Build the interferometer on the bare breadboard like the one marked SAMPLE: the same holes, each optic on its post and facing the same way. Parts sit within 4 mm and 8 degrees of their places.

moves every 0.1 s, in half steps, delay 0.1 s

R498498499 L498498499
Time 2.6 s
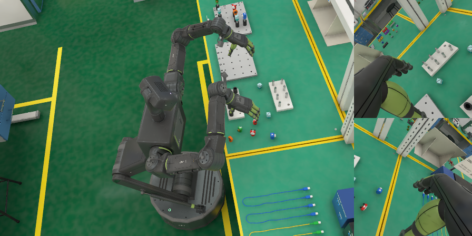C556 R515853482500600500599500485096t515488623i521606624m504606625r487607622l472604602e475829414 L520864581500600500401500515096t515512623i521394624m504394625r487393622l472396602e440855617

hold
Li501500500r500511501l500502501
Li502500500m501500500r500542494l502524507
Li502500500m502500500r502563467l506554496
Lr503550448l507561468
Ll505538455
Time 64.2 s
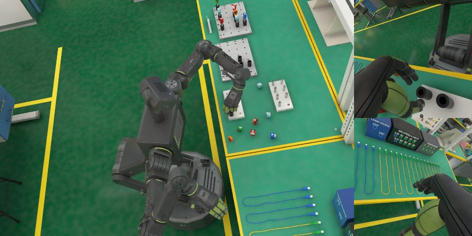C556 R472853376500600500588500452096t515488623i521606624m504606625r487607622l472604602e408858353 L499916531500600500563501577036t515479625i524427625m506428625r490460566l478461559e472872605

L499500502
hold
L500502500
L500510500
L502520501
L502526501
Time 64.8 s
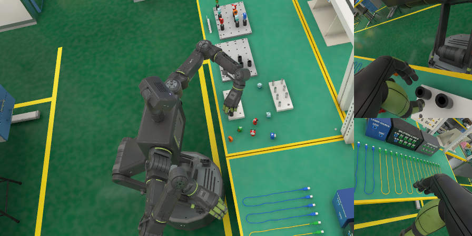C556 R472853376500600500588500452096t515488623i521606624m504606625r487607622l472604602e408858353 L499918531500600500563501577036t515479625i524427625m506428625r490460566l478461559e472873605

L502528501
L502526501
L502520501
L502510501
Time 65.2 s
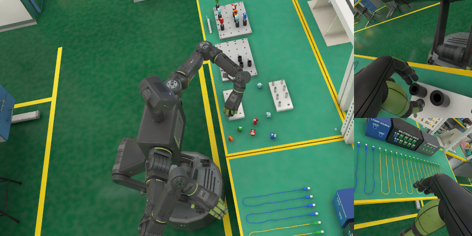C556 R472853376500600500588500452096t515488623i521606624m504606625r487607622l472604602e408858353 L500924531500600500563501577036t515479625i524427625m506428625r490460566l478461559e472875605

hold
hold
Lt500493500i500505501m500505501
Lt500488500i500511501m500511501
Lt500492500i500509500m500508500
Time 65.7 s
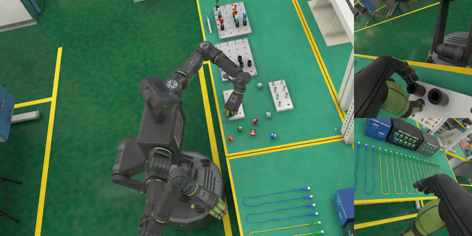C556 R472853376500600500588500452096t515488623i521606624m504606625r487607622l472604602e408858353 L500925531500600500563501577030t515475625i524430626m506430625r490460566l478461559e472875605

Lt500493499i500504499m500503499
Lt501487496i499505498m500505497r500500497l501499498
Lt502479493i499509497m499509496
Lt502480493i498510497r500500497l501499497
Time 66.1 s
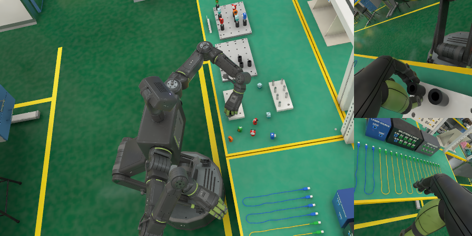C556 R472853376500600500588500452096t515488623i521606624m504606625r487607622l472604602e408858353 L500925531500600500563500577018t515468624i524435625m506436625r490460564l479461558e472875605

Li498511496m499510496r500500497
Ll500500498
Lr500500497l500500498
Lt501481493i499511497r500500497l500500498
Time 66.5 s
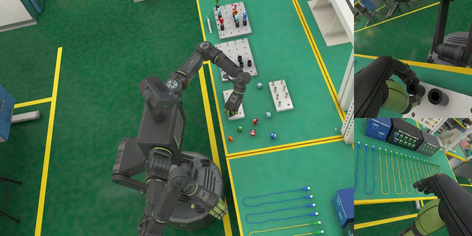C556 R472853376500600500588500452096t515488623i521606624m504606625r487607622l472604602e408858353 L500925531500600500563501577016t515467624i523436625m505436625r490460561l479460556e472875605

L500496500
L500482500r500499497l500499498
L500466503
L500448510501498498500
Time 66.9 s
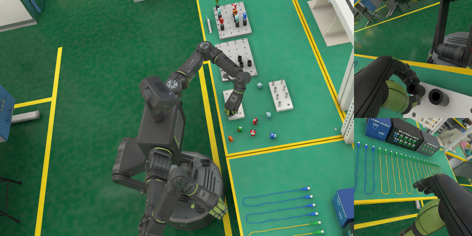C556 R472853376500600500588500452096t515488623i521606624m504606625r487607622l472604602e408858353 L500922531500600499563501577016t515467624i524436625m505436625r491459558l479460553e472874605

L502434521500492500500r499499499l500499498
L509436549500480500500
L513450577502468501500
L516472593502462501500r500498499
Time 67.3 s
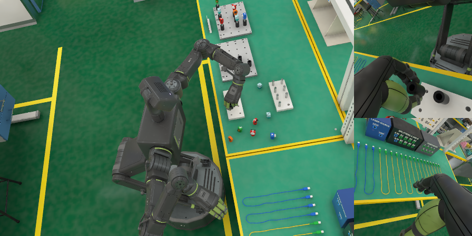C556 R472853376500600500588500452096t515488623i521606624m504606625r487607622l472604602e408858353 L501909539501600500555500584016t515467624i524436625m505436625r490458556l478458551e464871610

L520488599500458500500
L520496604500458500500
L519498606500458500500
L519500603500458500500
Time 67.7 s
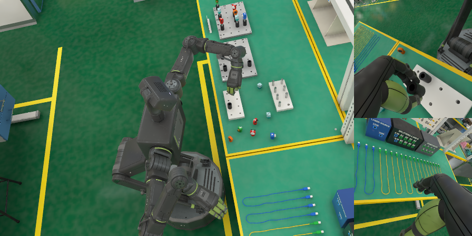C556 R472853376500600500588500452096t515488623i521606624m504606625r487607622l472604602e408858353 L505907561500600500526500597016t515467624i524436625m505436625r490457556l478458551e448870616

L520500601502458501500
L517500602502458501500
L516500603501458498500
L519498603501458498500e471502506
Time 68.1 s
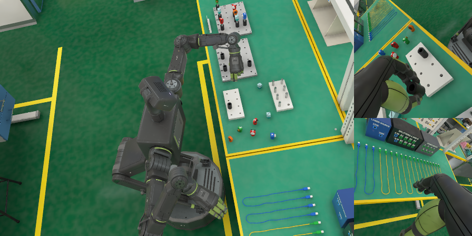C556 R472853376500600500588500452096t515488623i521606624m504606625r487607622l472604602e408858353 L509907584500600499493501600016t515467624i524436625m505436625r490457556l478458551e438870619

L522496603502458501500e485504504
L521498600502458501500e490502503
L520500599503458500500e493500502
L521498600501458498500e502500501
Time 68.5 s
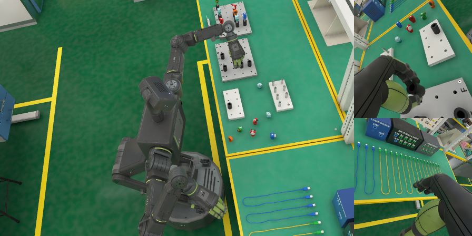C556 R472853376500600500588500452096t515488623i521606624m504606625r487607622l472604602e408858353 L513907607500600499461500592016t515467624i524436625m505436625r490457556l478458551e436870619

L521500600500458500500e511502498
L521508597502460501500
L519518593503462500500
L517536579503466500500
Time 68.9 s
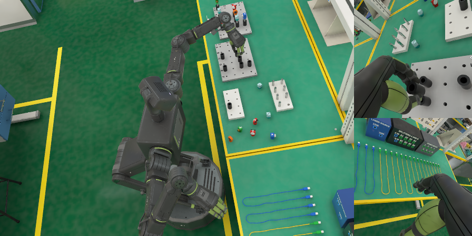C556 R472853376500600500588500452096t515488623i521606624m504606625r487607622l472604602e408858353 L517908630500600499435501576016t515467624i524436625m505436625r490457556l478458551e439870618

L513550557503474500500
L508548530503486500500
L505536511
L502518501
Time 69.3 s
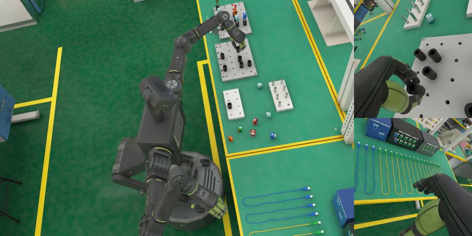C556 R472853376500600500588500452096t515488623i521606624m504606625r487607622l472604602e408858353 L519918641500600500423500564016t515467624i524436625m505436625r490457556l478458551e442871618

hold
Lt501481493i498511496m501509497
hold
hold
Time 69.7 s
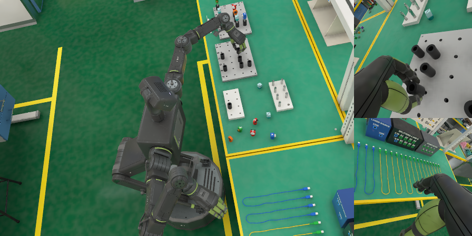C556 R472853376500600500588500452096t515488623i521606624m504606625r487607622l472604602e408858353 L519920641500600500423500564016t515467624i524436625m506436625r490457556l478458551e442871618

hold
L501496496
hold
hold
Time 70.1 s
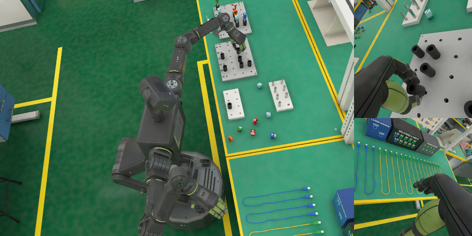C556 R472853376500600500588500452096t515488623i521606624m504606625r487607622l472604602e408858353 L519920641500600500423500564016t514468624i524436625m507436625r490457556l478458551e441871618

hold
L500504497
L498510499
L498514499
L498514499
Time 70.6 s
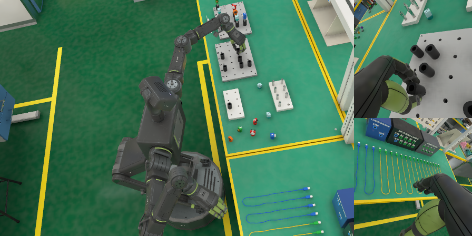C556 R472853376500600500588500452096t515488623i521606624m504606625r487607622l472604602e408858353 L519921641500600500423500564016t514468624i524436625m507436625r490457556l478458551e441871618

L500508497
hold
hold
hold
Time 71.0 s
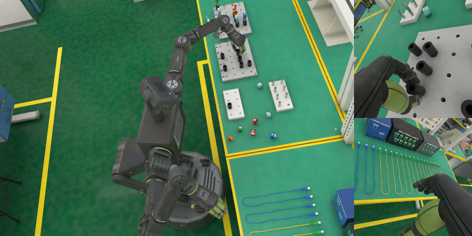C556 R472853376500600500588500452096t515488623i521606624m504606625r487607622l472604602e408858353 L519923641500600500423500564016t514468624i524436625m507436625r490457556l478458551e441871618

L501504498
L500510500
hold
L501500498t503480493i498510497
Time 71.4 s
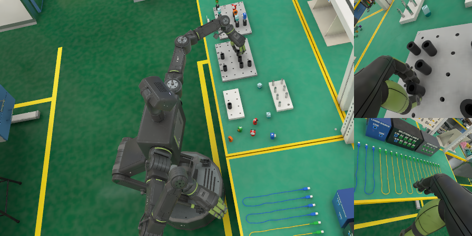C556 R472853376500600500588500452096t515488623i521606624m504606625r487607622l472604602e408858353 L518925641500600500423500564016t514468624i524436625m507436625r490457556l478458551e441871618

hold
hold
Lt501490497i499505498m500505498
Lt499500500i500501500m500501500
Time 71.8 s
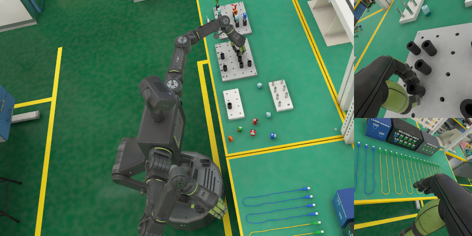C556 R472853376500600500588500452096t515488623i521606624m504606625r487607622l472604602e408858353 L519925641500600500423500564017t515468624i523436625m507436625r490457556l478458551e441871618

Lt500502500i500498500m500498500
Lt500504500i500496500m500496500
Lt500509500i500491500m500491500r500501502l500501501
Lt500509500i500493500r500504504l500502505
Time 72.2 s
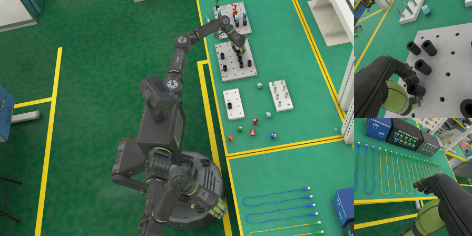C556 R472853376500600500588500452096t515488623i521606624m504606625r487607622l472604602e408858353 L519925641500600500423500564027t515473624i524431625m507431625r490457556l478459551e441871618

Lt500506500i500496500m500496500r500501505l500501504
Lr500501503l501502504
L501486498r500499504l501501504
L502466497l501501504
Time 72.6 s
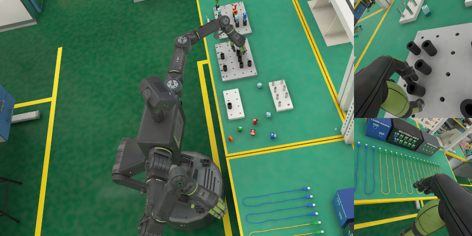C556 R472853376500600500588500452096t515488623i521606624m504606625r487607622l472604602e408858353 L519924641500600500423500564037t514479624i524427625m507427625r490459561l479461556e441871618

L499448482500502500500r500499503
L492438457500510500500r500500502
L485448432500516500500
L481470414500520500500r500501501
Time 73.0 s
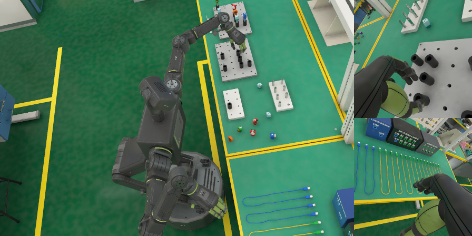C556 R472853376500600500588500452096t515488623i521606624m504606625r487607622l472604602e408858353 L517913632500600500428500569037t514479624i524427625m507427625r490459565l479461559e436870619

L479490403499522502500r500501501e462502504
L478498397499524502500e468504504
L480500396497524500500e473502503
L481500394497522500500e480500500
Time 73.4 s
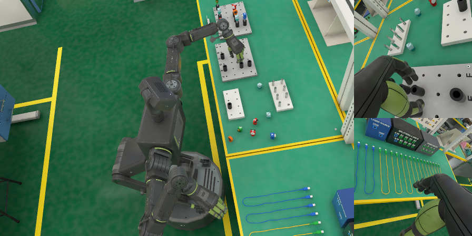C556 R472853376500600500588500452096t515488623i521606624m504606625r487607622l472604602e409858353 L512911610500600501441500581037t514479624i524427625m507427625r490460566l479461559e429870619

L479502393499522502500e486502502
L480500396500524500500
L478498397498524499500
L477498396497524500500
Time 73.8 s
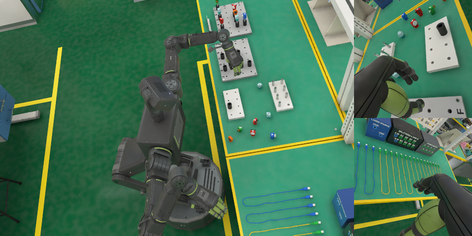C556 R472853376500600500588500452096t515488623i521606624m504606625r487607622l472604602e408858353 L508912587501600501456500590037t514479624i524427625m507427625r490460566l479461559e427870619

L477498396499524502500
L477500399499522502500
L479502400497522500500
L479504400498522499500
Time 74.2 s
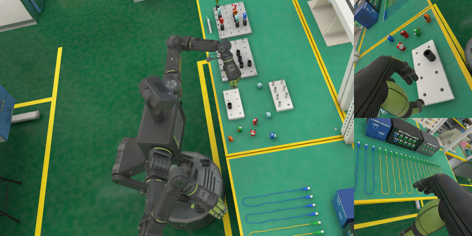C556 R472853376500600500588500452096t515488623i521606624m504606625r487607622l472604602e408858353 L503912565500600500473500596037t514479624i524427625m507427625r490460566l479461559e432870619

L481506404500522500500
L482508410499522502500
L485510429497516500500
L490516456498510499500
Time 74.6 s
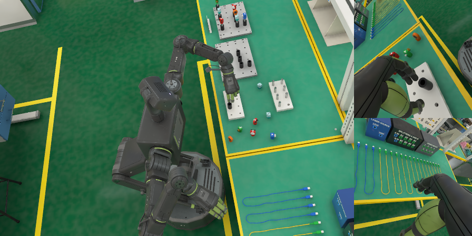C556 R472853376500600500588500452096t515488623i521606624m504606625r487607622l472604602e408858353 L499914546500600500488500599037t514479624i524427625m507427625r490460566l479461559e442871618

L497516478500506500500
hold
L501500498
hold
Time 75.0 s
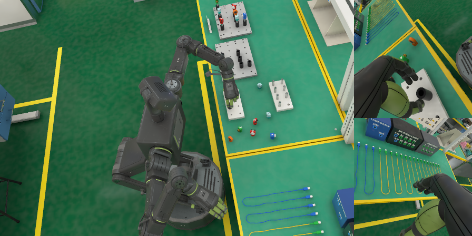C556 R472853376500600500588500452096t515488623i521606624m504606625r487607622l472604602e408858353 L498916543500600500490500600037t514479624i524427625m507427625r490460566l479461559e444871617

hold
hold
hold
L500500503
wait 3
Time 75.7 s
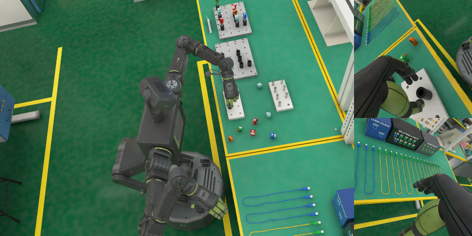C556 R472853376500600500588500452096t515488623i521606624m504606625r487607622l472604602e408858353 L498916543500600500490500600037t514479624i524427625m507427625r490460566l479461559e444871617

L500510503
L501522506
L502528504
L502528501
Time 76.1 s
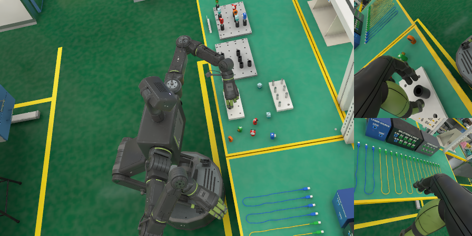C556 R472853376500600500588500452096t515488623i521606624m504606625r487607622l472604602e408858353 L498920544500600500490500600037t514479624i524427625m507427625r490460566l479461559e444871618

L500524500
L500520500
L500510500
hold
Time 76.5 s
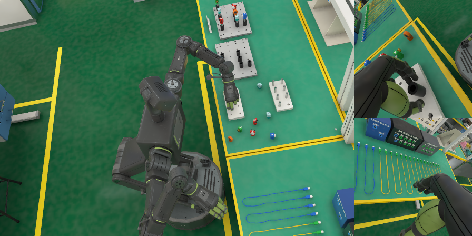C556 R472853376500600500588500452096t515488623i521606624m504606625r487607622l472604602e408858353 L498924544500600500490500600037t514479624i524427625m507427625r490460566l479461559e444871618

hold
Lt501489500i500511500m500512500
L500500500
Lt500495500i500505500m500504500
Lt500495499i500501500m499501499
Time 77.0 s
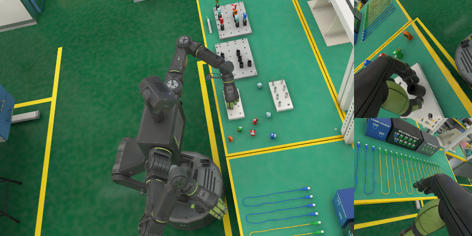C556 R472853376500600500588500452096t515488623i521606624m504606625r487607622l472604602e408858353 L498924544500600500490500600020t515471624i524436625m507436626r490460566l479461559e444871618

Lt501488496i499504498m499505497r500500497l500499498
Lt502481494i499509497m499510496l501500497
Lr500500497l501500497
Lt501489497i499507498m500507498r500500497l501500498
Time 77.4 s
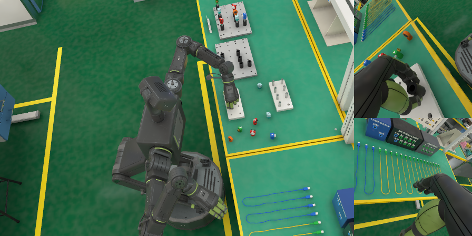C556 R472853376500600500588500452096t515488623i521606624m504606625r487607622l472604602e408858353 L498924544500600500490500600017t516468623i524436625m506436625r490460563l479461557e443871618

Ll500500498
Lr500500497l500500498
Ll500500498
L502490501r500499497l500499498
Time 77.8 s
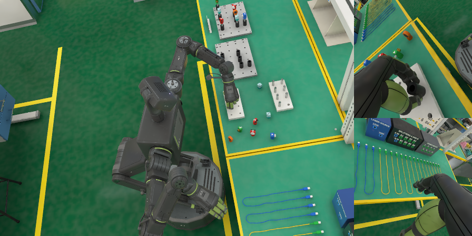C556 R472853376500600500588500452096t515488623i521606624m504606625r487607622l472604602e408858353 L498924544500600500490500600017t516468624i524436625m506436625r491460559l479461554e443871618

L502474501
L499456512500498500500
L498442530500492500500t500489496r499499498l500499499
L497446558500484500500
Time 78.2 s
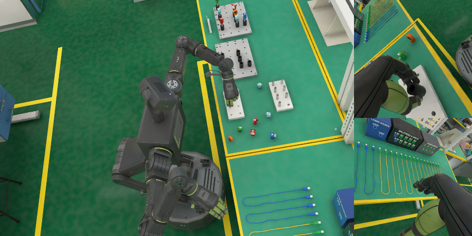C556 R472853376500600500588500452096t515488623i521606624m504606625r487607622l472604602e408858353 L498916547500600500488500599017t515469624i524436625m506436625r490459557l479460552e440870618

L498464588500476500500e429498510
L498482605499472502500r500499499l500499499e420504508
L494492610499470502500t501488497e422504502
L494496610500470500500t501487496m500507497
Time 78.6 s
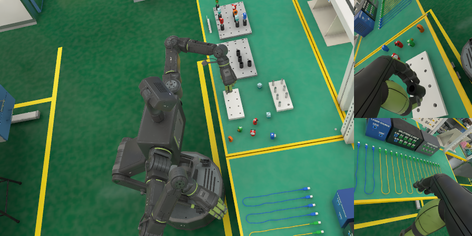C556 R472853376500600500588500452096t515488623i521606624m504606625r487607622l472604602e408858353 L497911568500600499468501595017t515469623i524437625m506436625r490458556l478458551e423870619

L495496608502470501500t501485496i499507498m500508497r500499500
L496494606502470501500t501483495i499508498
L496496606502470501500t501482494i499509497m500509496
L496496606502468501500t501484495i499508498e469502495
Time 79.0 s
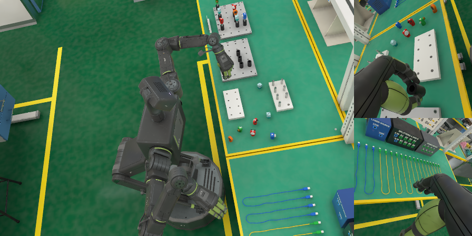C556 R472853376500600500588500452096t515488623i521606624m504606625r487607622l472604602e408858353 L495910592500600499447501585017t515468624i524437625m506436625r490457556l478458551e412870618

L496496604503470500500t501483494m499510496e476504495
L496494601503470500500t501484495m499509496e481502496
L497494602500470500500t502482494i498508497m499510496
L499494603500470500500
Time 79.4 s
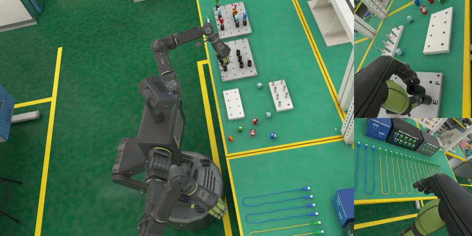C556 R472853376500600500588500452096t515488623i521606624m504606625r487607622l472604602e408858353 L494909616500600499428501570017t515468624i524437625m506436625r490457556l478458551e408870617

L496494604502470501500
L496492604502470501500
L498494605502470501500
L499500603503470500500
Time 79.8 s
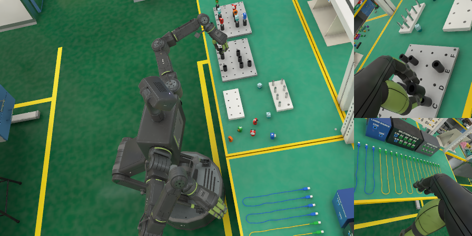C556 R472853376500600500588500452096t515488623i521606624m504606625r487607622l472604602e408858353 L492908639500600499414501551016t515468624i523437625m506436625r490457556l478458551e411869618

L498504600503470500500
L498518590502474501500
L497540575502478501500
L501550550503484500500
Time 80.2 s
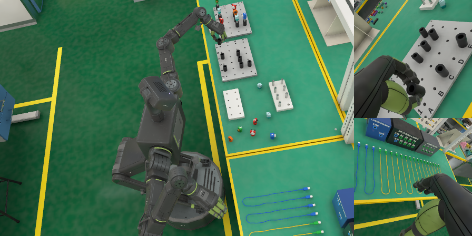C556 R472853376500600500588500452096t515488623i521606624m504606625r487607622l472604602e408858353 L491913660500600499406500533016t515468624i523437625m506436625r490457556l478458551e418870619

L502546524
L502530507502498501500
Lt501486495i499506498m500508496
Lt501489497i499505499m500507497
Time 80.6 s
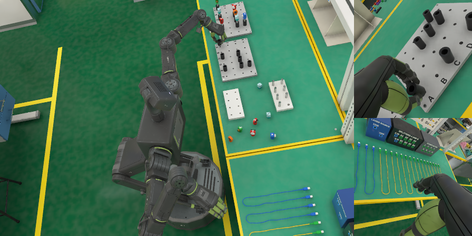C556 R472853376500600500588500452096t515488623i521606624m504606625r487607622l472604602e408858353 L491920663500600499405500530017t515468624i523437625m506436625r490457556l478458551e419871619

L502498497
hold
L502500497m500506498
L504504495
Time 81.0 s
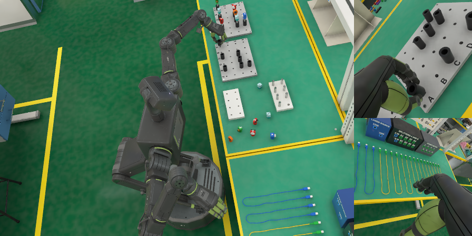C556 R472853376500600500588500452096t515488623i521606624m504606625r487607622l472604602e408858353 L491920663500600500404500530017t515469624i523437625m506437625r490457556l478458551e419871619

L504510495
L504514495
L502510497
L501504498
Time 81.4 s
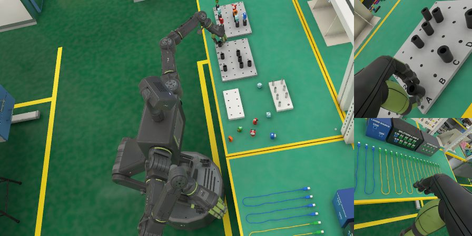C556 R472853376500600500588500452096t515488623i521606624m504606625r487607622l472604602e408858353 L491923663500600500404500530017t515469624i523437625m506436625r490457556l478458551e419871619

hold
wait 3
L502498497
L504496495
hold
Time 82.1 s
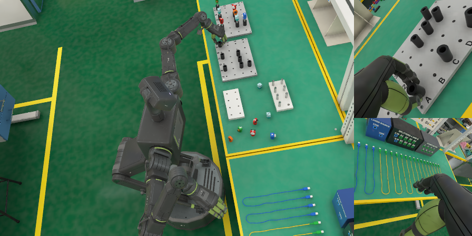C556 R472853376500600500588500452096t515488623i521606624m504606625r487607622l472604602e408858353 L491923663500600500405500530017t515469624i523437625m506436625r490457556l478458551e419871619

hold
L501498498
hold
L501500498
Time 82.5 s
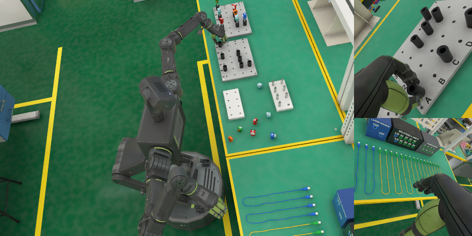C556 R472853376500600500588500452096t515488623i521606624m504606625r487607622l472604602e408858353 L491923662500600500404500530017t515469624i523437625m506436625r490457556l478458551e419871619

L503506500
L503508500
hold
hold
